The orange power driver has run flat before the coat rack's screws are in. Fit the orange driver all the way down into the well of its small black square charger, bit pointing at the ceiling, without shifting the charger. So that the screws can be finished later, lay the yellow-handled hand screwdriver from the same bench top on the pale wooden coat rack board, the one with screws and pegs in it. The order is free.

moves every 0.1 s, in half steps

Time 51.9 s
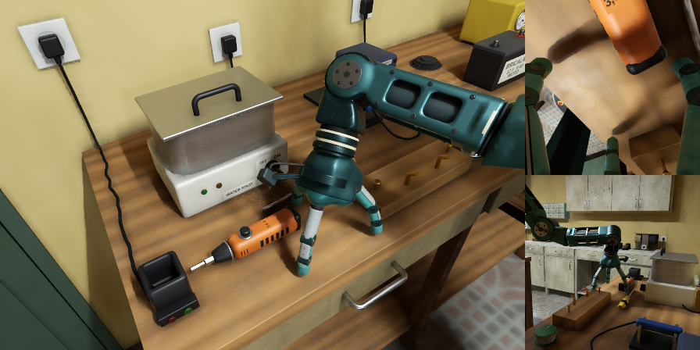C540 R518614344500600500551500586148t500416653i573542653m427542653e578553317

hold
R499498502503498502500t500506500i495497500m505497500
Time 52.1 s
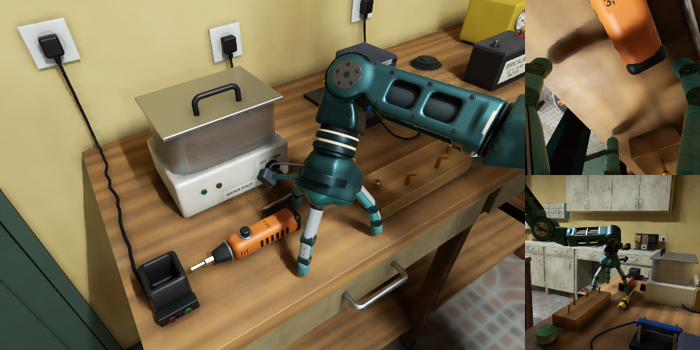C540 R518614344500600500551500586148t500416653i572542653m428542653e578553317

R499494502508496506500t500512500i490494500m510494500
R496488502514492511500t500511500i490494500m510494500
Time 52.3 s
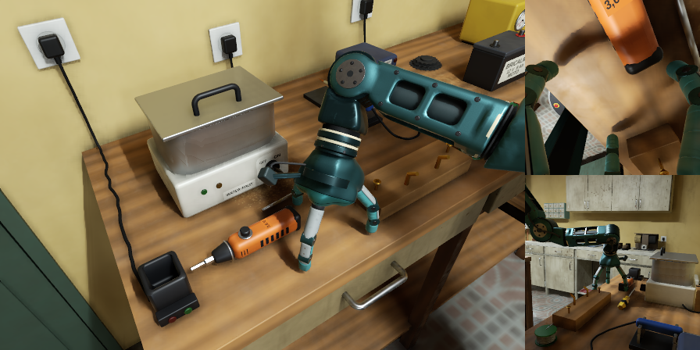C540 R517614344498600503550499587138t500423653i567539653m433539653e579554316

R493482505523486516500t500508500i491495500m509495500
R491478508531480519500t500506500i491495500m509495500
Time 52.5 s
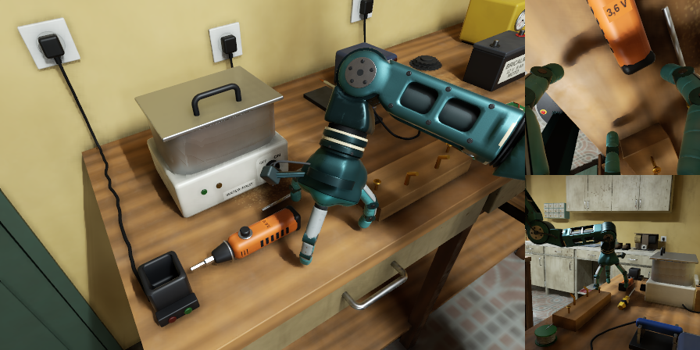C540 R516611345490599514544492590122t500430653i560535653m440535653e581556313

R491476508534476519500t500505500i491495500m509495500
R493476509535474517500t500506500i491495500m509495500
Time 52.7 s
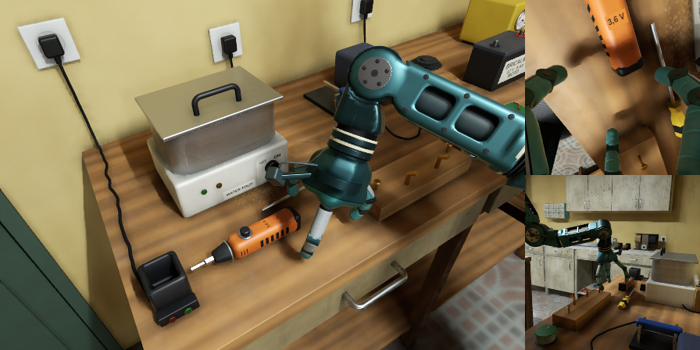C540 R515608346481595525536483592111t500433653i554531653m446531653e584559310

R494476511533472516500t500507500i491495500m509495500
R494476511533472513500t500508500i490494500m510494500
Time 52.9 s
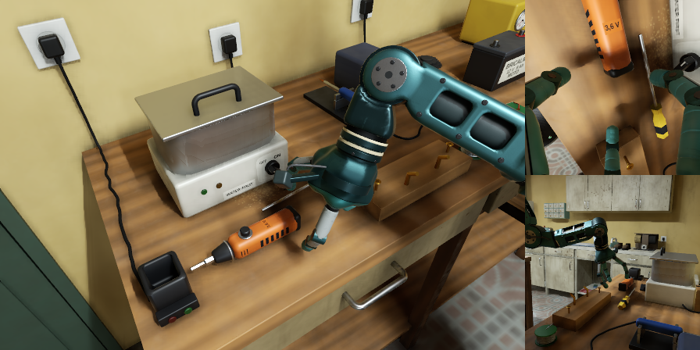C540 R514605348472590534527474593099t500438653i549528653m451528653e587561307

R494478511533470510500t500508500i490494500m510494500
R496478512533468510500t500508500i490494500m510494500
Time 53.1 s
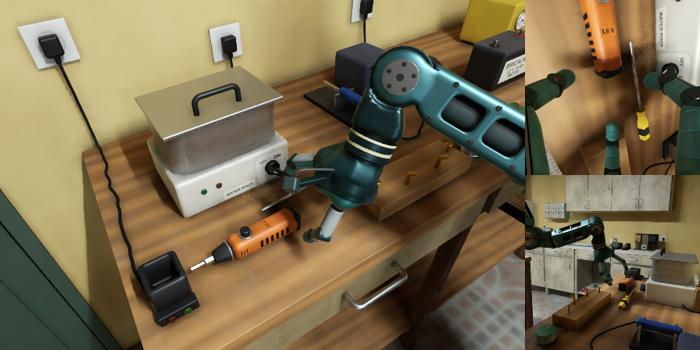C540 R513603349464584541517463591086t500443653i542524653m458524653e589562305

R499478514532466507500t500508500i490494500m510494500
R500478516532466505500t500508500i489494500m511494500
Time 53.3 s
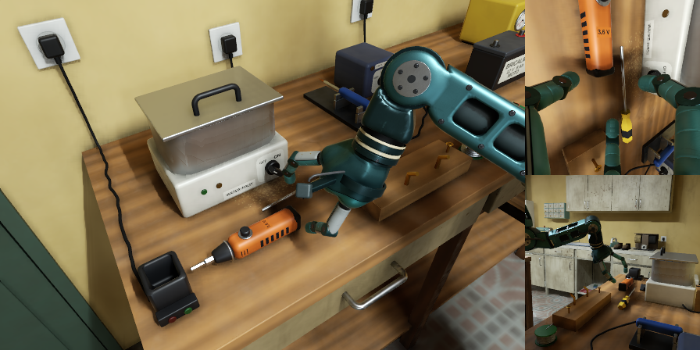C540 R513601351458579545509455589077t500447653i538522653m462522653e591563303

R502480517532464505500t500510500i489494500m511494500
R503480515530462503500t500512500i495497500m505497500
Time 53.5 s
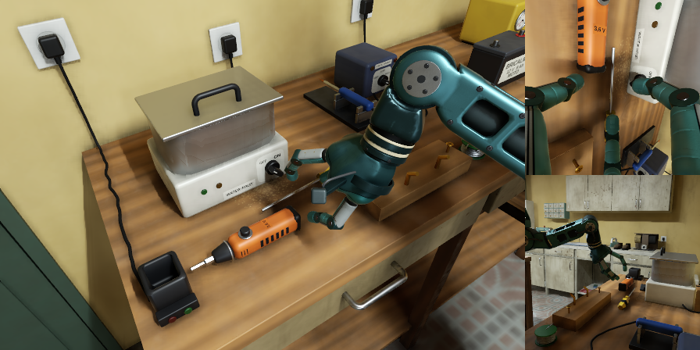C540 R513598353449571548496442582059t500455653i530517653m470517653e593564302

R505480517529462502500t500512500i496498500m504498500
R506482518529462502500t500506499i498499499m502499499
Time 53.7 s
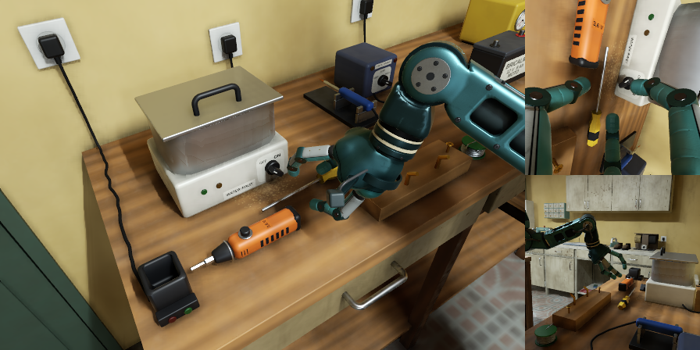C540 R513595355441566547485434573052t500463653i528516653m472516653e594564302

R508484519527462501500t500510497i485492495m515492495
R508484519526462500500t500503500i499499500m501500500
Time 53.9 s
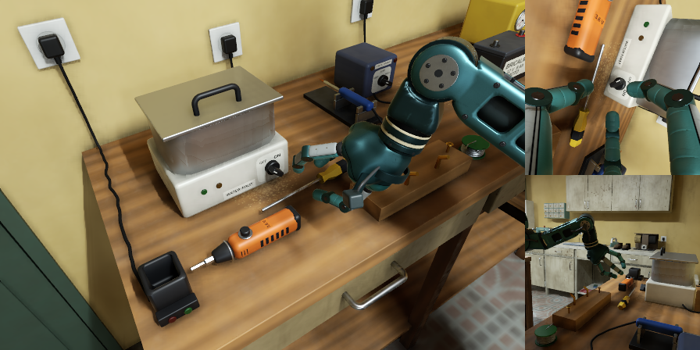C540 R514594357434561544475427563038t500467651i521512651m479512651e596565302

R508486519526462500500t500506499i494497498m506497498
R511488519524460498500t500501501i506504502m494504502
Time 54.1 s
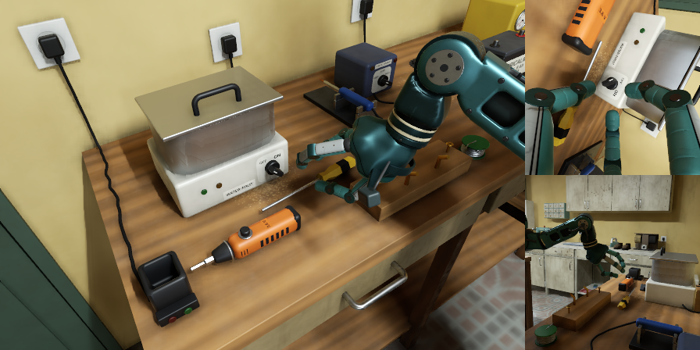C540 R515592358429558541468422555039t500468652i522513651m477513651e597565303

R512488520524460498500
R512488520524460498500t500499501
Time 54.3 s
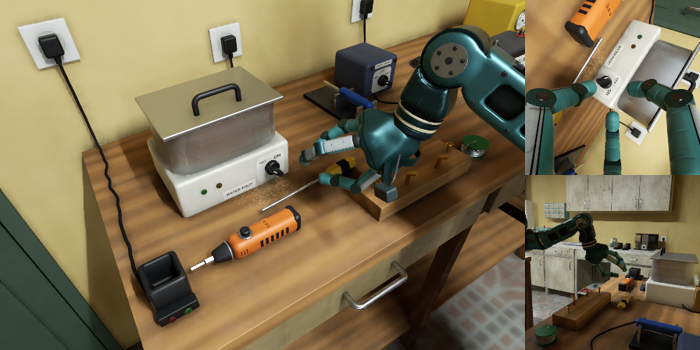C540 R516591361422554533459417539044t500469652i526515652m474515652e598565304

R514490521524460498500
R516494522524460498500
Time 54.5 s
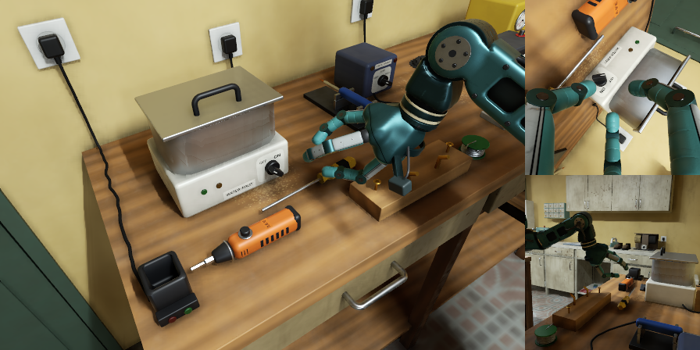C540 R517590362419552527455415528045t500469652i527515652m473515652e598565305

R516496522524458496500
R515496520524458496500
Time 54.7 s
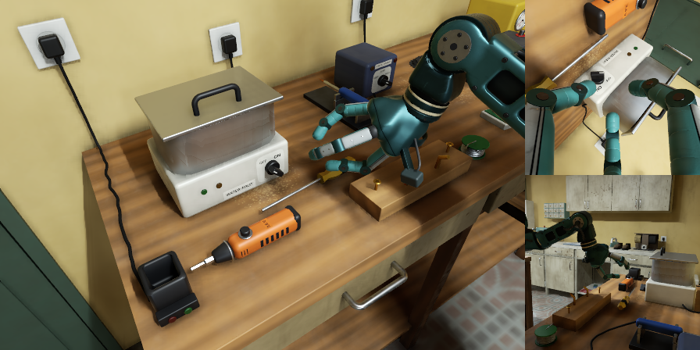C540 R519589365416551517450414509046t500469652i527516652m473516652e598564307

R515498520522458497500
R516498522522458497500
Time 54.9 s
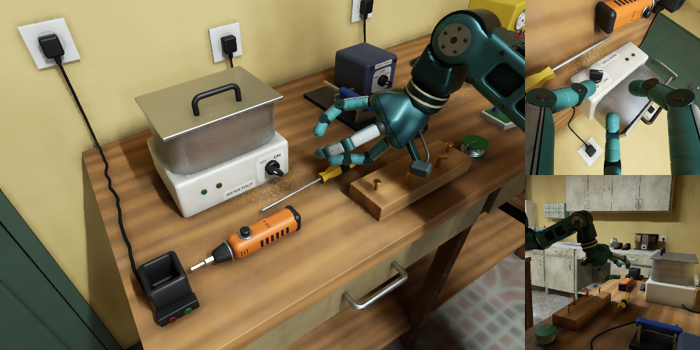C540 R521589367414551507449414493046t500469652i527516653m473516653e598563310

R516500522524458496500
R516502522524458496500
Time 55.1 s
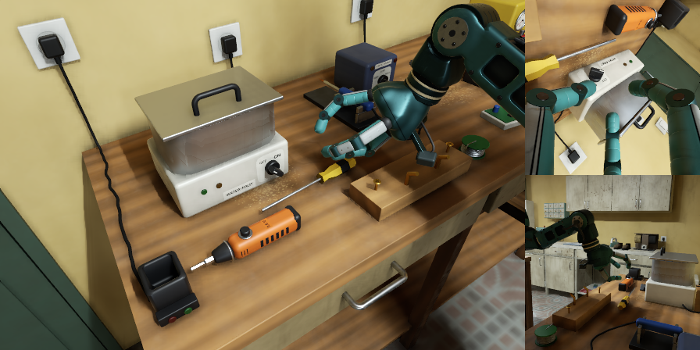C540 R523589369415552498450416477046t500469652i527516653m473516653e598562313

R515506520522458497500
R514506521524460498500
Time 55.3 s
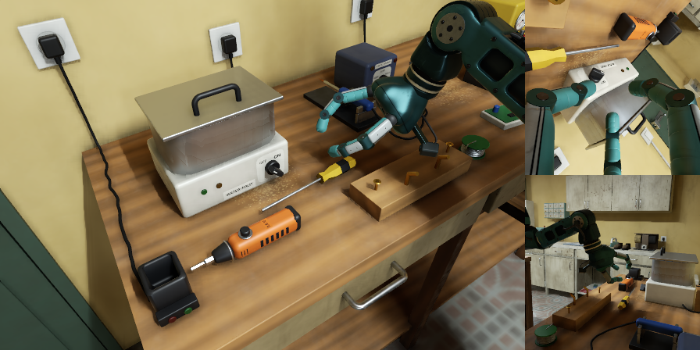C540 R524590371416553489454419463046t500469652i527516653m473516653e598561316

R512506520524460496500
R512508520524460496500
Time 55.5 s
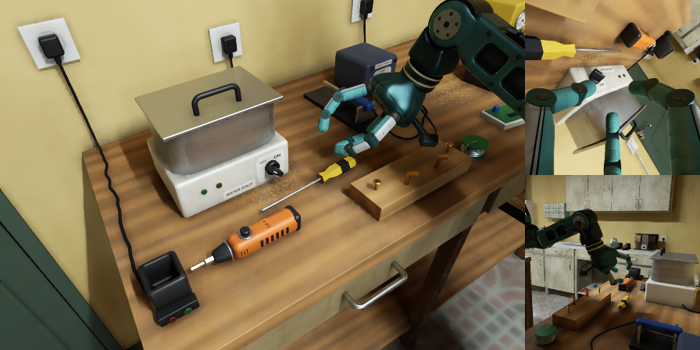C540 R526590373418555483458423452046t500469652i527516653m473516653e597560319

R512510520524460498500
R511512519524460498500
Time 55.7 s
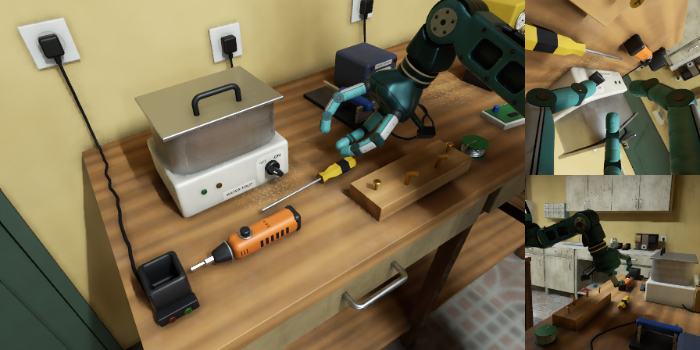C540 R527591375422557475466428440046t500469652i527516653m473516653e597558321

R508512519525460497500
R508514519527462498500
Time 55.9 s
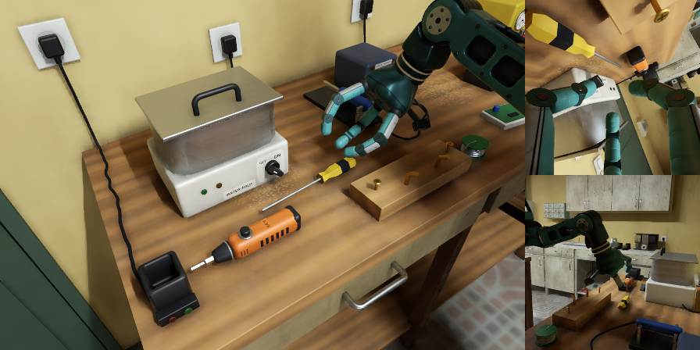C540 R528593377428561468478436426046t500469652i527516653m473516653e596557324

R505516519526464500500
R504518518526464500500
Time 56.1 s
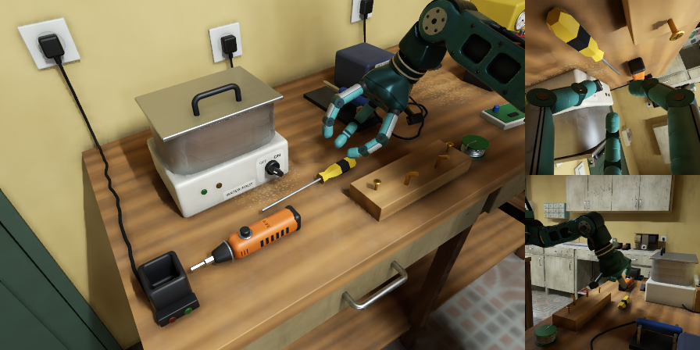C540 R529595379433565464489443418046t500469652i527516653m473516653e596556326

R501516518528462499500
R500518516528464499500
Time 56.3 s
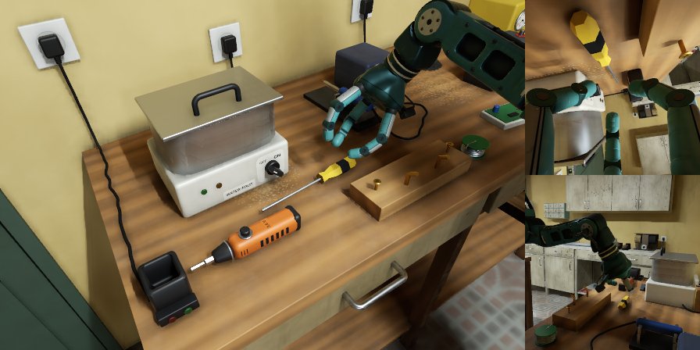C540 R529597381437568462499450413046t500469652i527516653m473516653e595554328

R497518513527468501500
R497516510523476500500
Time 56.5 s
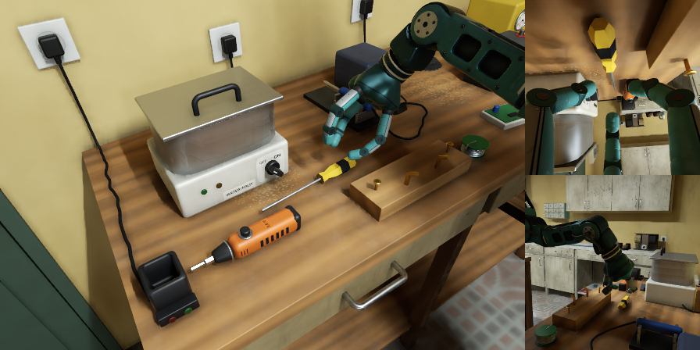C540 R529600383442572462512461409046t500469652i527516653m473516653e594553330

R498510506516484500500
R499504504509490502500
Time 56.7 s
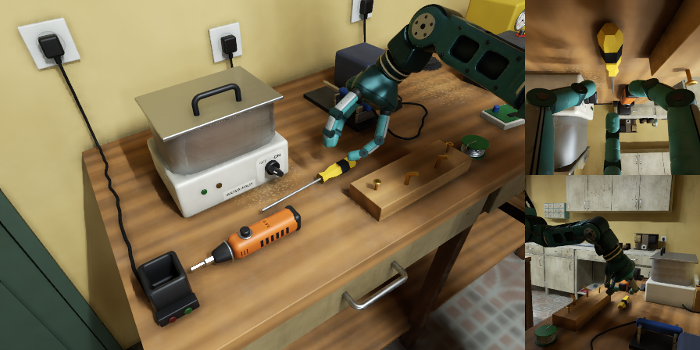C540 R529600383445574462517466408046t500469652i527516653m473516653e594553330

hold
hold
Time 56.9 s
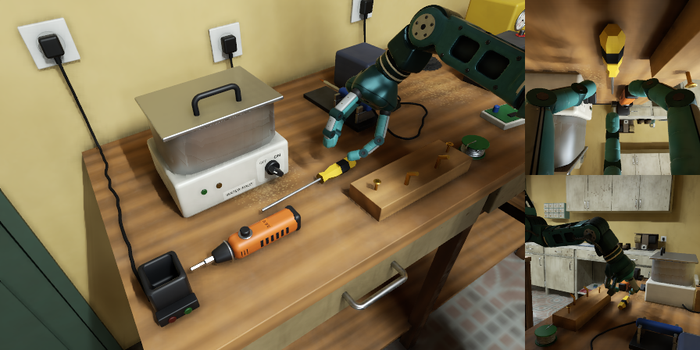C540 R529600384444574462518466408046t500469652i527516653m473516653e594553330

R500500500
R497506498
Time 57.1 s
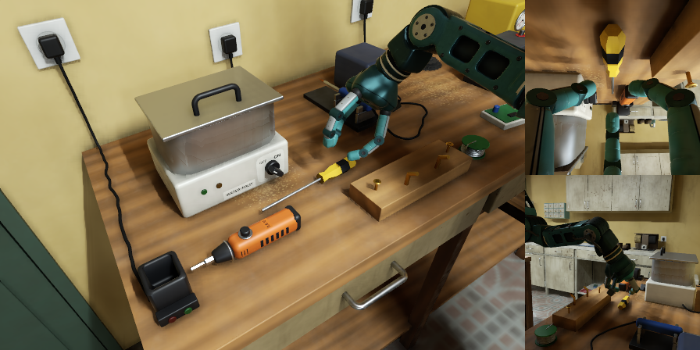C540 R529601384444574462518466408046t500469652i527516653m473516653e594553330

R494514495
R492524494
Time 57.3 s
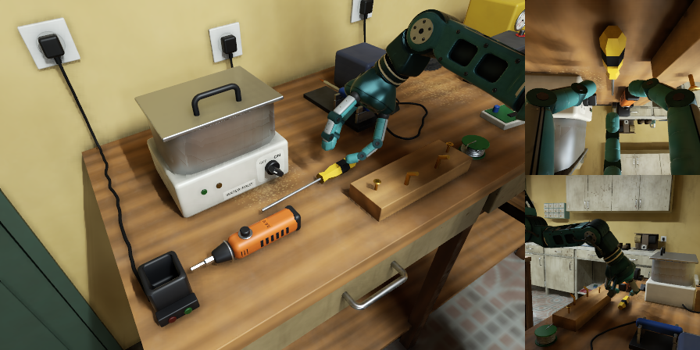C540 R528603383444574462518466408046t500469652i527516653m473516653e594553330

R491532493
R491538493
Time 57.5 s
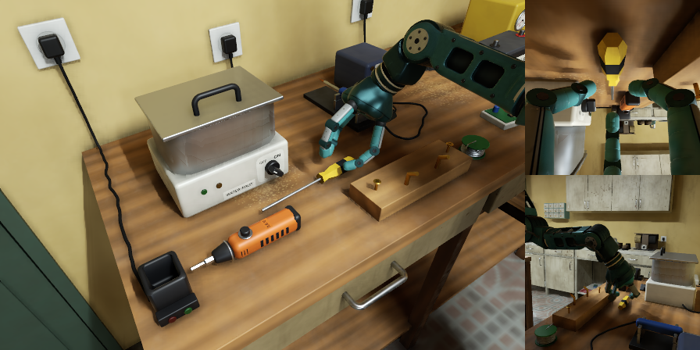C540 R527606382444574462518466408046t500469652i527516653m473516653e593553330

R494538495
R497532498
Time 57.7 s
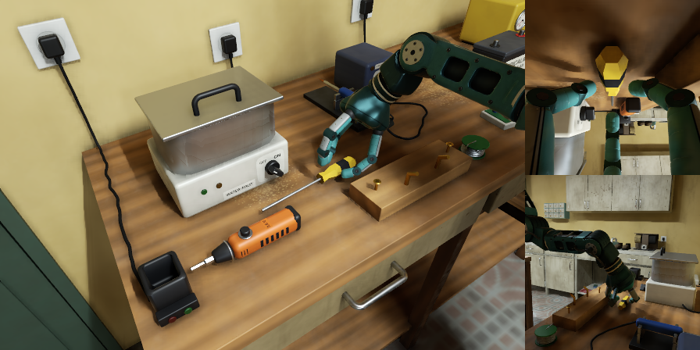C540 R526611382444574462518466408046t500469652i527516653m473516653e593553330

R500526500
R500518500
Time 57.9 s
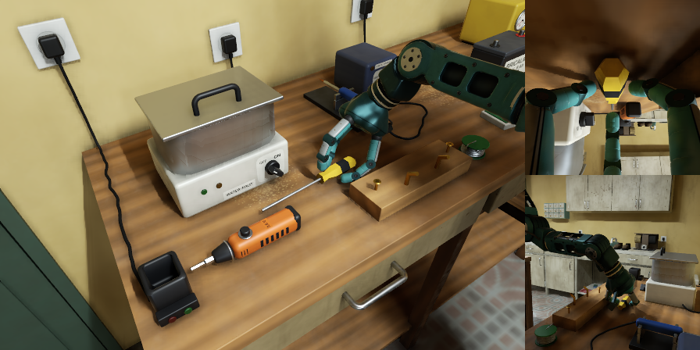C540 R526613382444574462518466408046t500469652i527516652m473516653e592552330

R500510500
R500506500
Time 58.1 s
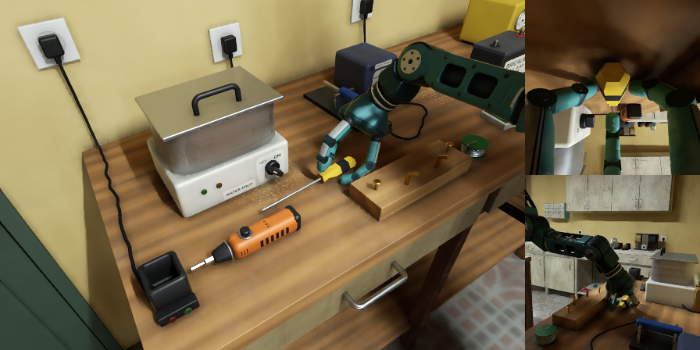C540 R526614382444574462518467408045t500470652i527516653m473516653e592552330

hold
hold
Rt500502500i498499500m502499500
